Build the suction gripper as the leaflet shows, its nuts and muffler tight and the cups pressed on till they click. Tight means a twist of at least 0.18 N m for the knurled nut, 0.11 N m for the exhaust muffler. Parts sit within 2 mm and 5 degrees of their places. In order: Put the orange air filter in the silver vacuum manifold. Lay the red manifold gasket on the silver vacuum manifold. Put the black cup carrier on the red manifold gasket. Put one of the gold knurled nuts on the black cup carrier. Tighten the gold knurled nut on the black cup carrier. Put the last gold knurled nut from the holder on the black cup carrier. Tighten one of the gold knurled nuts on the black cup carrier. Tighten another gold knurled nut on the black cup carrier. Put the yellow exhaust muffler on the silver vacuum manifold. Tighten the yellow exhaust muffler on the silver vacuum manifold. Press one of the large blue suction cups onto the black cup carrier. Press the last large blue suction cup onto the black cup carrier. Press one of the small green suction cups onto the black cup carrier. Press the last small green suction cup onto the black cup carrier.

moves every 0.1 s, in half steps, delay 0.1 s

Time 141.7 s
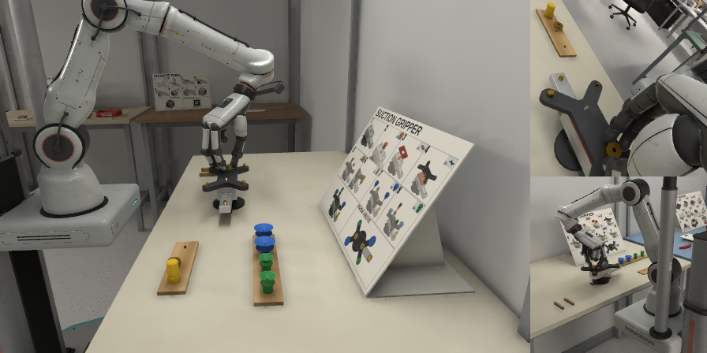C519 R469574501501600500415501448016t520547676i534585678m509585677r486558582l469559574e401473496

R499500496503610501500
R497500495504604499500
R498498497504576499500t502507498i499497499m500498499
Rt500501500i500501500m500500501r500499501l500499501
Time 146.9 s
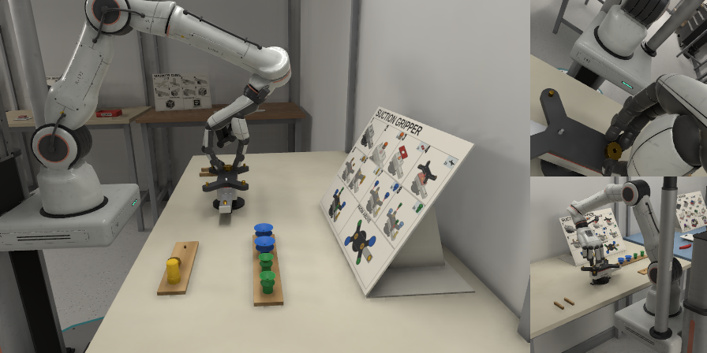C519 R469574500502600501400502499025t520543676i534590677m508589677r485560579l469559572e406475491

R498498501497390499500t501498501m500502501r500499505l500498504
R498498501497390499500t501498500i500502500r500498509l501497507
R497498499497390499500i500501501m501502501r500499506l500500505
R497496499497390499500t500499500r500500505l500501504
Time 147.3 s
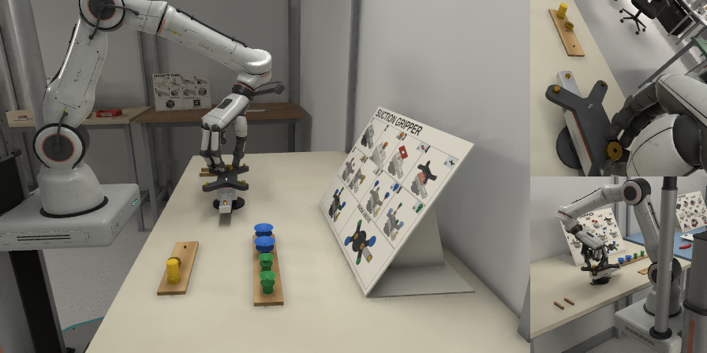C519 R470574501501600502433502426030t521541677i534592677m508592677r486559585l469557577e397471497

R497496499497388499500r500500503l501500502
R497496499499390498500r500500503l501500502
R497496499499392498500
R497496499501396497500r500499502l500499502
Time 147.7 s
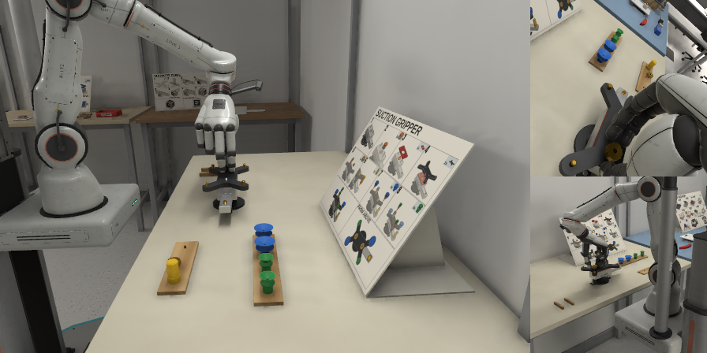C519 R470574501499600501512501401032t521540677i534593678m509593678r486558591l469557582e377465492

R497498499501398497500
R496498498501422497500t500506500i500493500m500495500r500499501l501498502
R496496498501460497500t500512500i500489500m500489500r500500501l501499501
R497498499501486497500t500503499i500498499m500499499
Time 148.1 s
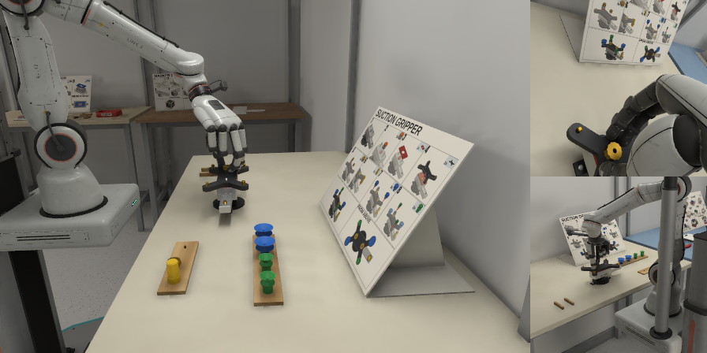C519 R469574501498600500574502433030t521541677i534591678m509592678r486557593l469556584e357464482

R500500500501494497500t501508498i499496499m499496499r500500497l500501498
R500500500502518499500t501513496i498494497m499496497r500500496l501501496
R501498497502562499500t501511498i499494499m500495499r500500496
R502498499500594500500t501511497i499494498m500496499r500500496l501501496
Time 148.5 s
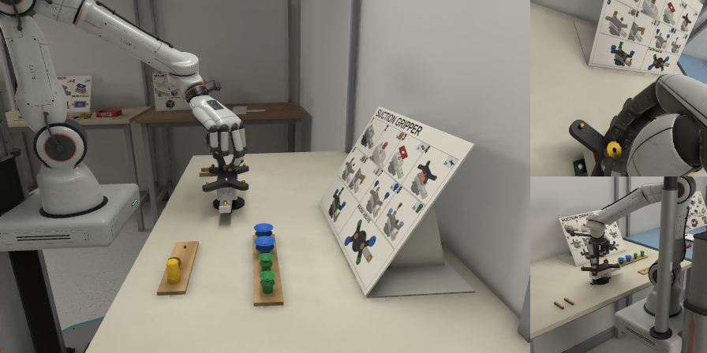C519 R469574501499600500575501434018t521547676i534586678m509586677r486557591l470556583e355464482

R503500501498610501500t502513496i499494498m500496499r500500496l501501496
R502500499498614501500t502514495i499493497r500501496
R502500499499614503500r500501496l500501497
R501500497499616503500t503515496i499492498m500494498r500501496l500501497
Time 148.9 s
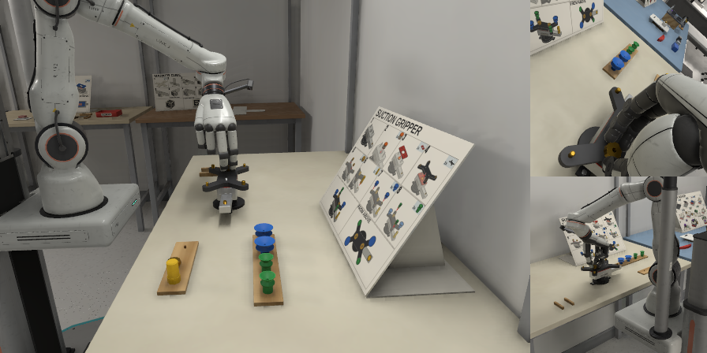C519 R469574501501600501508501400017t521548676i534585678m509585677r486557586l470557578e377465492

R501500497501614502500r500501496l500501497
R501500497501614502500
R501500497502616503500r499501497l500501497
R499500496504614502500
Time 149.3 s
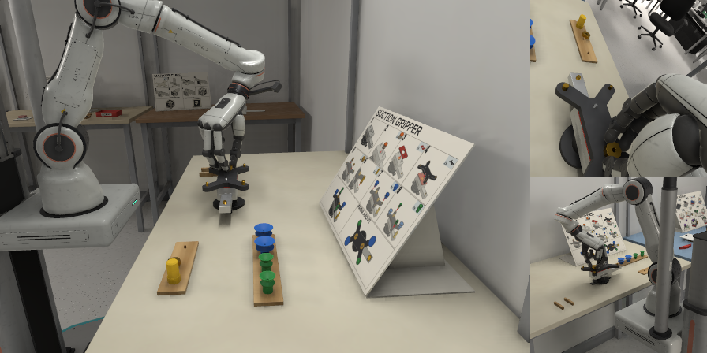C519 R469574501502600500428501431016t521548676i534585678m509585677r486558582l470558574e398472497

R499500496503614501500
R499500496503612501500r500502499
R498498497503604501500
R498498497503576498500t501508498i499496499m500497499r500501500
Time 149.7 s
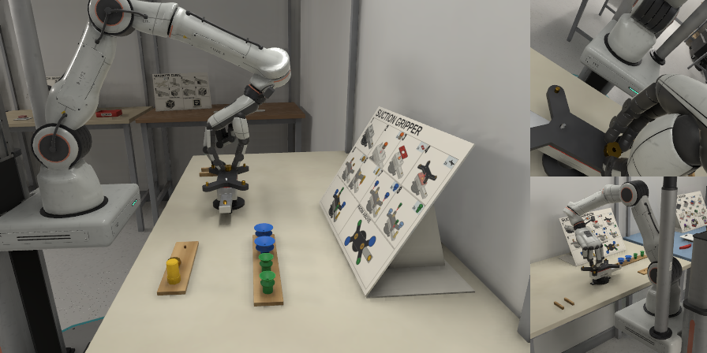C519 R469574501501600499400501509016t521548676i534585678m509585677r486559580l469559572e407475491

R496498498503532498500t500501500i500501500m500500501r500499500
R496498498503504498500t500499500m500501500
R497500499502494499500t501499500i500502500m500502500
R499500498500494500500t501498500i500502500m500503500
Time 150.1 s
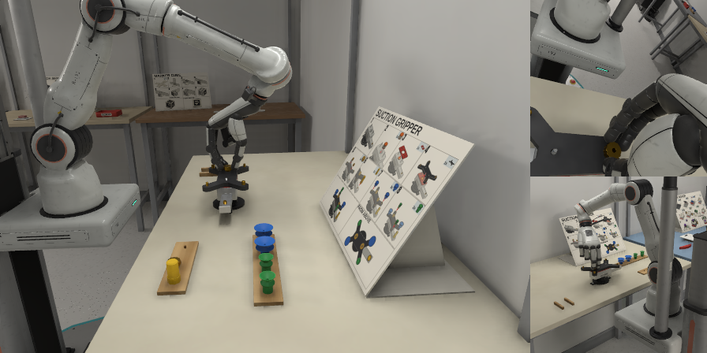C519 R469574500501600499409501541018t520546677i534586678m509586678r486559580l469559572e405474487

Rt501498500i500503500m500503500
Rt500494500i500506500m500505500r499500504l501497503
R497498499t500495500r500499505l501497508
Ri499504500m500503500r500498510l500498506
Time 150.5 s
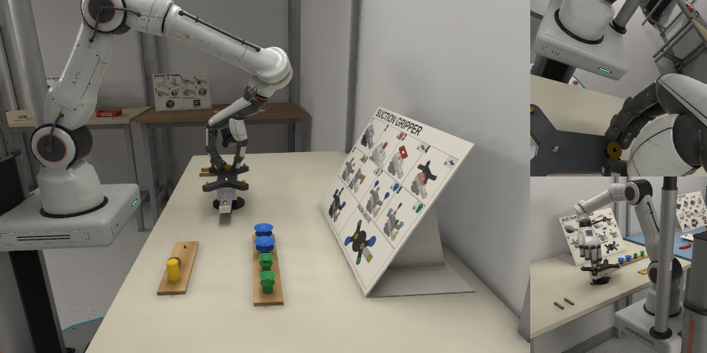C519 R469574500501600499408501539025t521543677i534589678m509590678r486559580l469558573e405474487

Rl500499504
Rm500501500r500499506l500500502
R497496499l501500502
Rr500500503l501500502
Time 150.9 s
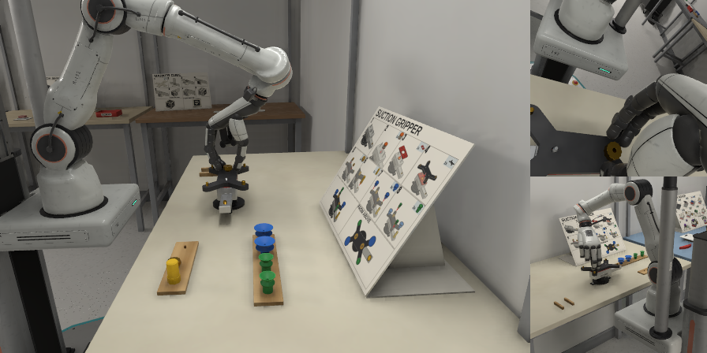C519 R469574500501600499408501539032t521540676i533593678m509593678r486557590l469556579e405474487

Rl501500502
Rr500500502l500500503
hold
R497498499502492499500l500500502
R497498499502458499500
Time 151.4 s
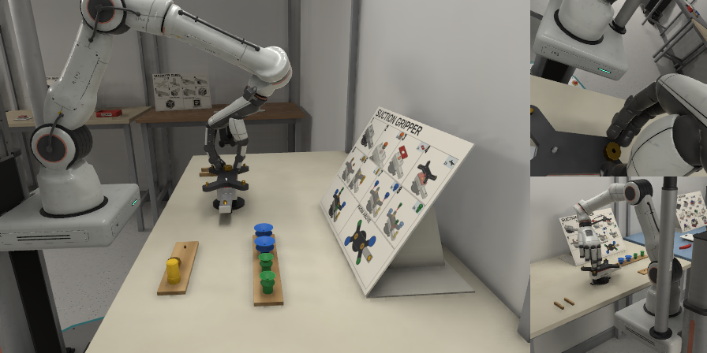C519 R469574500501600499408501539032t521540677i533593678m509593678r486557594l469556583e405474487

R498498501500422500500
R499500503498402501500l501500501
R498500501498394501500
R497500499497392499500
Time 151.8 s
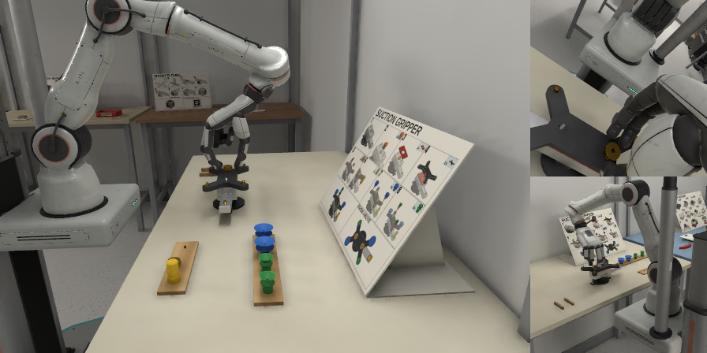C519 R469574501501600502401501489032t521540677i533593678m509593678r486557594l470556584e405475492

R497498499497390499500
R498498501497390499500
R498498501497390499500
R497496499497392499500
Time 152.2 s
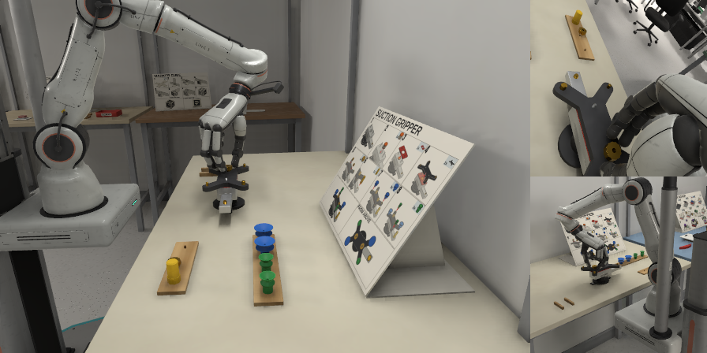C519 R469574501500600502442502419032t521540677i533593678m509593678r486557594l470556585e395470497

R497496499499390498500
R497496499499390498500
R496498498499390498500
R496498498501396497500
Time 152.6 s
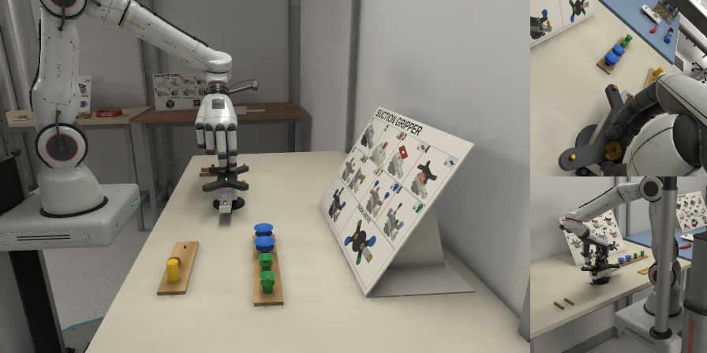C519 R469574501498600501521501402032t521540677i533593678m509593678r486557594l470556585e374465491

R497496499502406496500t501503500i500497500m500498500
R497496499502440496500t501508500i500492500m500492500
R499496498501476497500t501512500i500488500m500488500
R500498500501492497500t500504499i500498499m500498499r500500499l500500499
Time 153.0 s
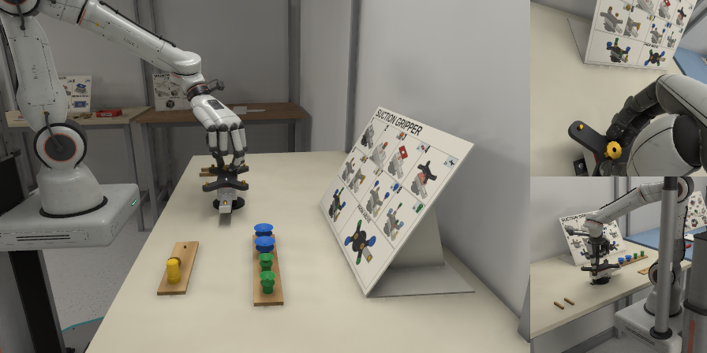C519 R469574501498600500576502435027t521542677i533590678m509591678r486557594l470556585e355464482

R500500500501502497500t500507497i499497498m500499498r500501496l500500497
R500500500500540500500t501513495i499496497m499496496r500500496l501500496
R502498499500580500500i499494498r500500496
R503500501500602500500i499493499r500500496l501501496
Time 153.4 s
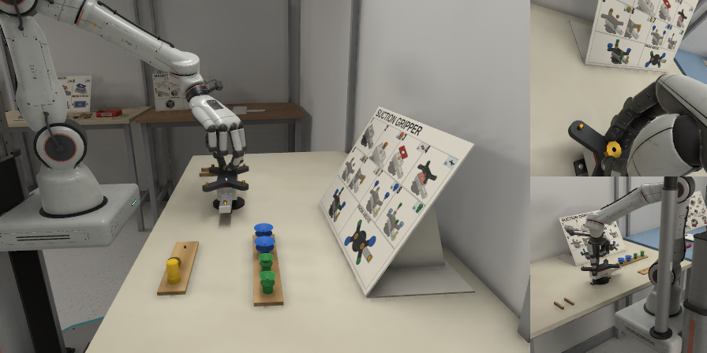C519 R469574501499600501564501423017t521548675i534587677m509586676r486557590l470556581e362464484

R502500499498610501500t502512497m500496499r500500496
R502500499499614503500i499494498r500501496l500501497
R502500499499616503500t503513497i499494498m500495499r500501496l500501497
R501500497499616503500i499493498r500501496l500501497
